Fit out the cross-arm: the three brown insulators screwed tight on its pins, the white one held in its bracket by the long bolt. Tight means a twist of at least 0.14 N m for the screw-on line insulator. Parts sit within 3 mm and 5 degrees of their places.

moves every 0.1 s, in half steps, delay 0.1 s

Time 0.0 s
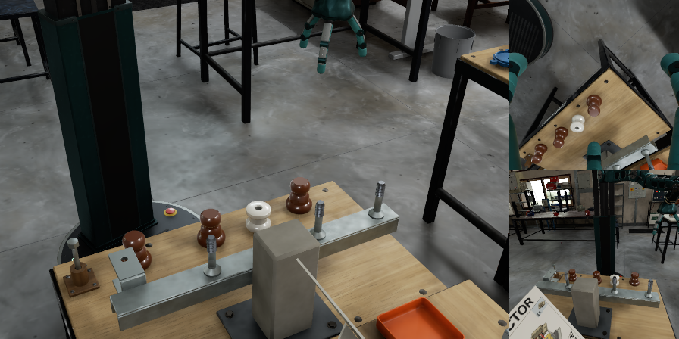C534 R549643583500600500567500425148t500416653i573542653m427542653e501565590

hold
R494504497491512507500t500506500i495497500m505497500
R481512492474528519500t500512500i490494500m510494500
R475520493449526526500t500511500i490494500m510494500
R475524497421510529500t500508500i491495500m509495500
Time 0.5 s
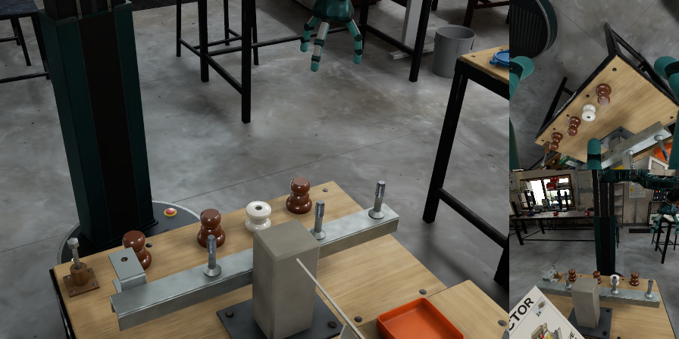C534 R546645581490599486557495418133t500425653i565537653m435537653e502565592

R478520502406488527500t500506500i491495500m509495500
R480516504402468521500t500505500i491495500m509495500
R480514502402458519500t500506500i491495500m509495500
R478512500403452519500t500507500i491495500m509495500
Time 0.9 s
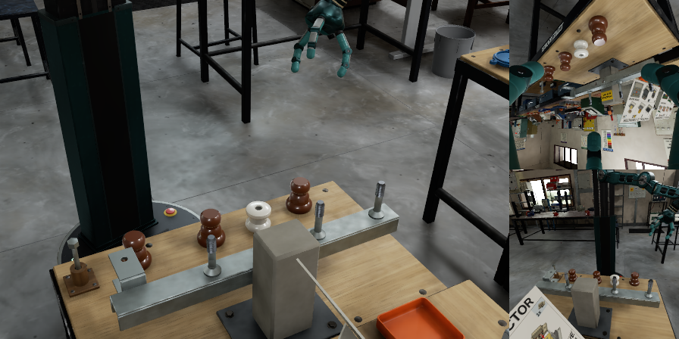C534 R541648579482563425570455445111t500433653i554531653m446531653e504574612

R473514495407452516500t500508500i491495500m509495500
R467518492413454512500t500508500i496498500m504498500
R461520490419456511500t500508500i496498500m504498500
R450524485421454515500t500504500i499500500m501500500
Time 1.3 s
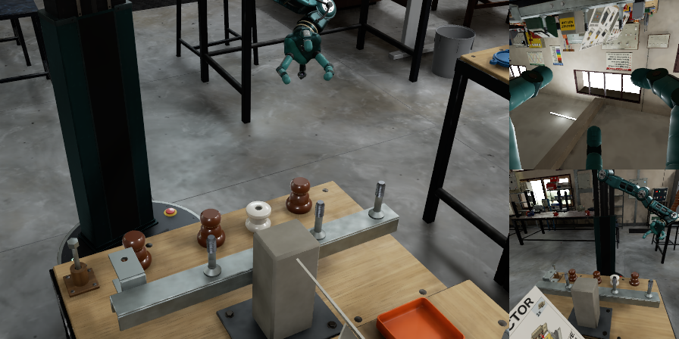C534 R535649577509500400584446508092t500443653i546526653m454526653e496594628

R441528480427454516500t500505500i486492498m514492498
R450526483454468505500t500500499i499499500m501499500
R471518491t500503500i499499500m501499500
R492506497498498498500t500502500i506503500m494503500
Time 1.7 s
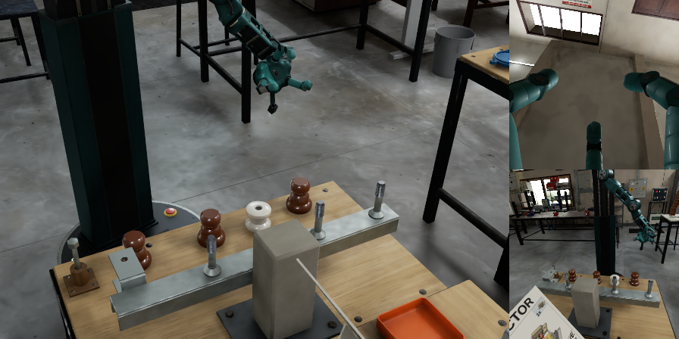C534 R526653574535462414579463549077t500448653i538522652m462522652e482615627

Rm497502500
hold
hold
hold
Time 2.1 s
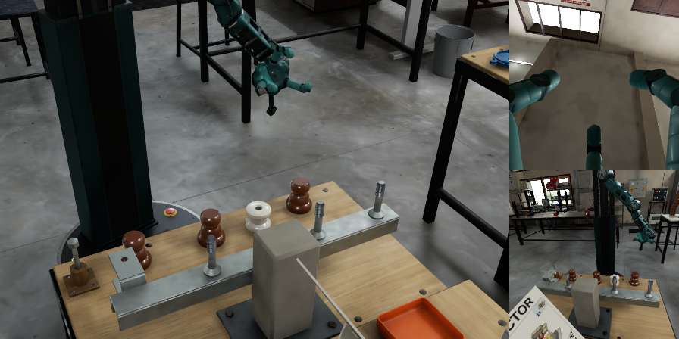C534 R525654574536461415578463550084t500450653i544525652m457525653e481615626

hold
R473512491498506500500
R443526480498512496500
R418542469499512490500
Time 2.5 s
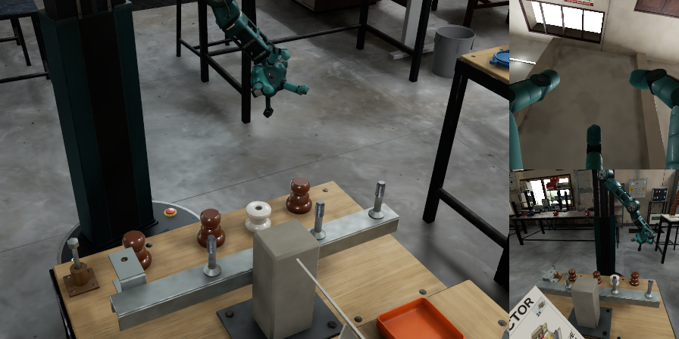C534 R523655573534461415579463548084t500450653i544525652m457525653e480616626

R422538470498508486500
R456520485
hold
hold
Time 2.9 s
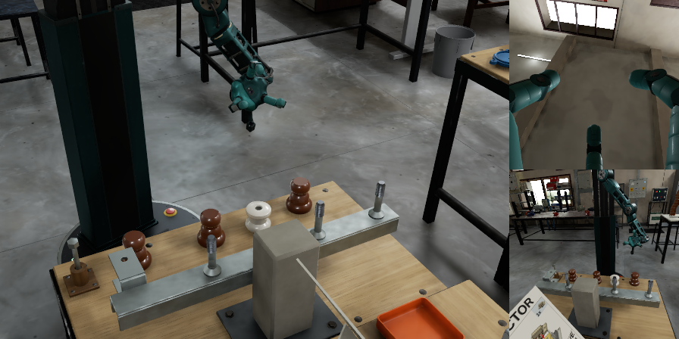C534 R508661568526457413579458544084t500450653i544525652m457525653e476621623

hold
hold
hold
B500500505
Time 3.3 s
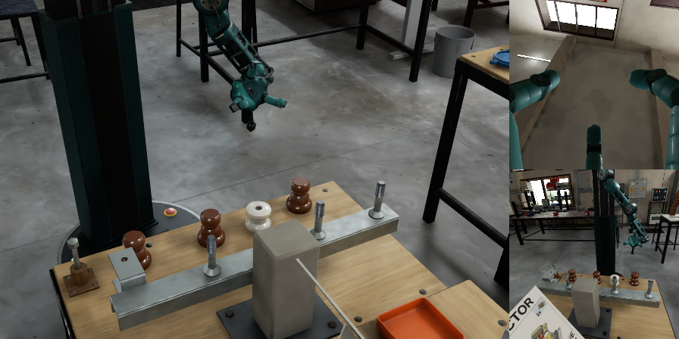C534 R509661568526458413579458544084t500450653i544525652m457525653e476621623

B500500518
B500500533
R502500502 B500500538
B500500530
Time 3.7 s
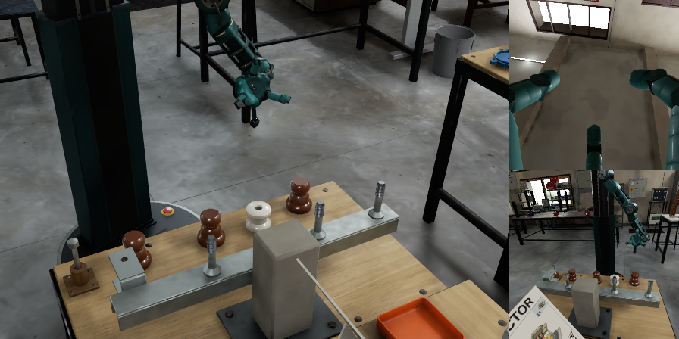C534 R513661575531458415576458549084t500450653i544525652m457525653e476621626

B501500514
B508500502
R498502496 B520500498
B533500498
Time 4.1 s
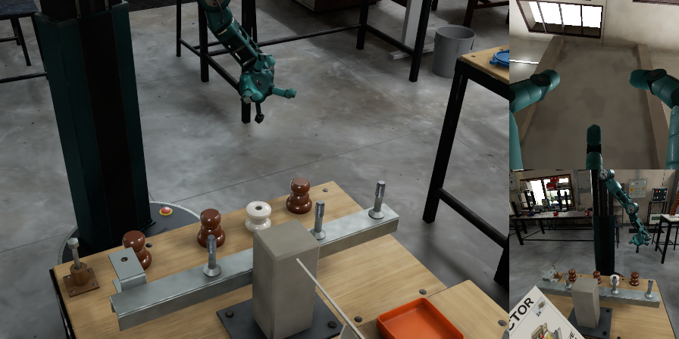C534 R516661578535457416574458552084t500450653i544525652m457525653e477621629

B544500499
B553500499
B558500500
B560500500
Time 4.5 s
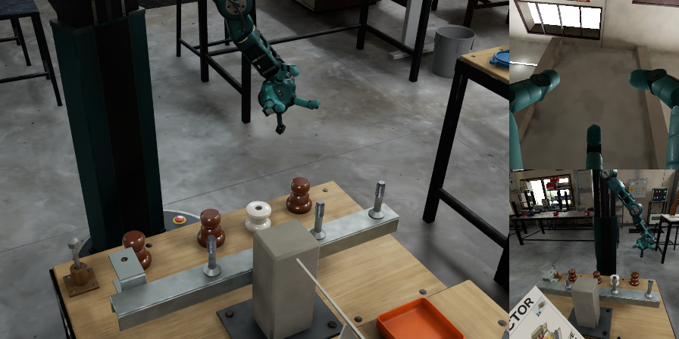C534 R529662566535458416574458552084t500450653i544525652m457525653e490621617

B560500500
B557500499
B550500499
B541500500
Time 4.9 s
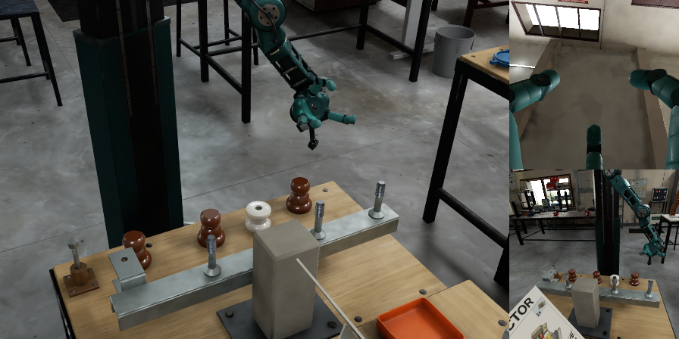C534 R551662546534458416574458552084t500450653i544525652m457525653e510621599

B529500500
B516500500
hold
hold
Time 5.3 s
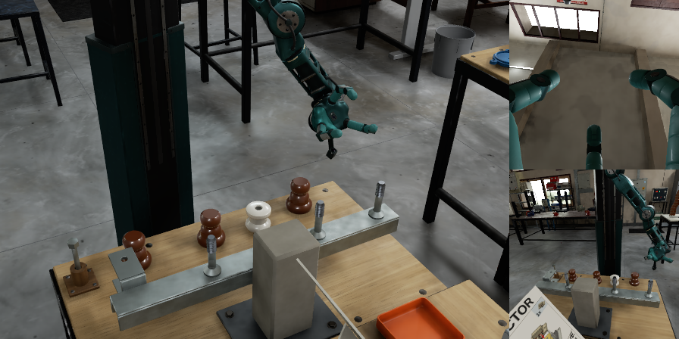C534 R559662538534458416575458552084t500450653i544525652m457525653e520621590

hold
hold
hold
hold
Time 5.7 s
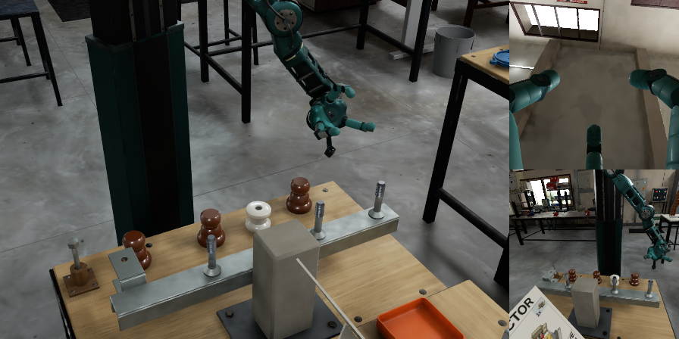C534 R558661539534457416574458552084t500450653i544525652m457525653e520621590

hold
hold
R477514491502504500500
R455532477504510502500
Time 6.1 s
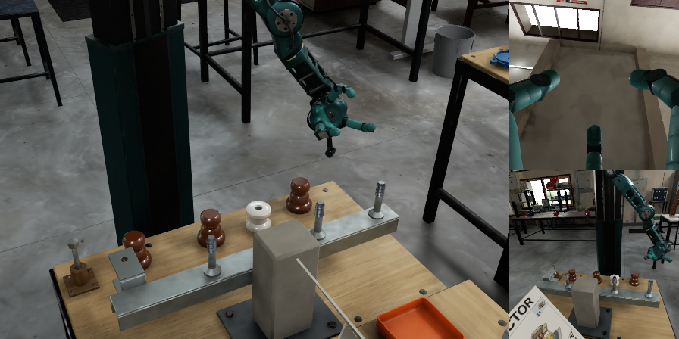C534 R558662539534458416574458552084t500450653i544525652m457525653e520621590

R440544468508512503500
R451536473508508501500
R477516489
hold
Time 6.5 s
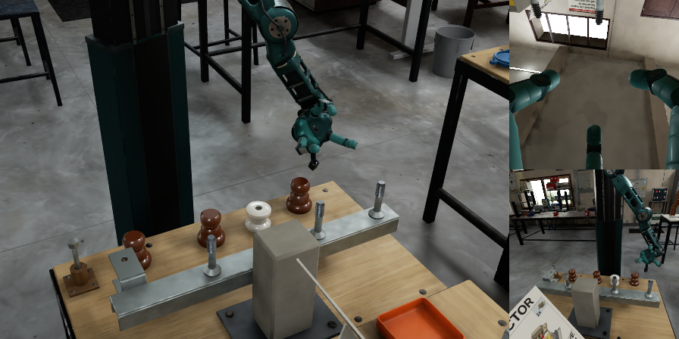C534 R547670533529462412578456544084t500450653i544525652m457525653e517624587

hold
hold
R496500500500502500500
R471498511494506499500
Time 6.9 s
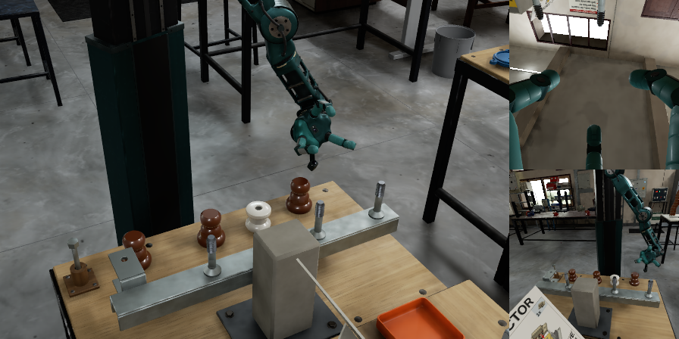C534 R547670533529462412578456544084t500450653i544525652m457525653e517624587

R444498524485506496500
R450500522487498489500
R475498509
R496498500498498496500
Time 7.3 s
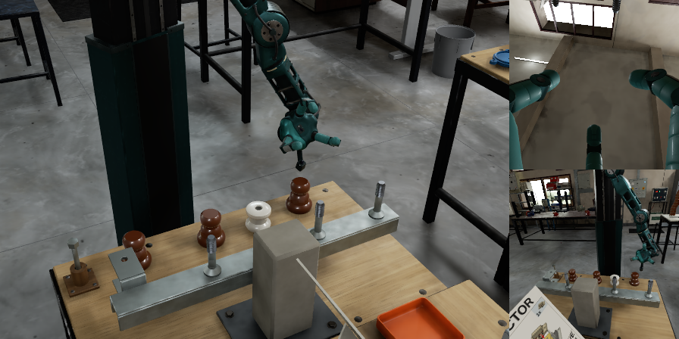C534 R538670537526454415577456547084t500450653i544525652m457525653e512627589

hold
hold
hold
R480516486504506502500
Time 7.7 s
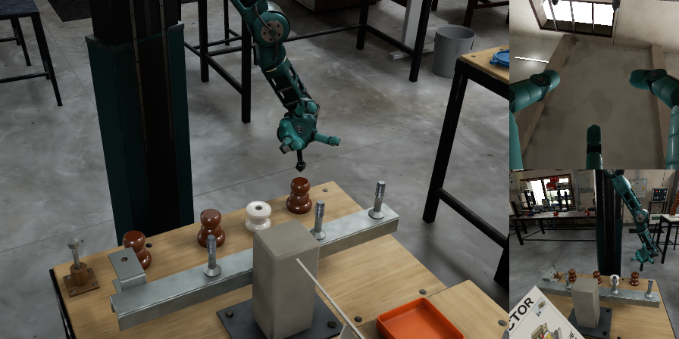C534 R538669537525454415576456547084t500450653i544525652m457525653e512627589

R467532474510510503500
R473528477510506503500
R489512489
hold
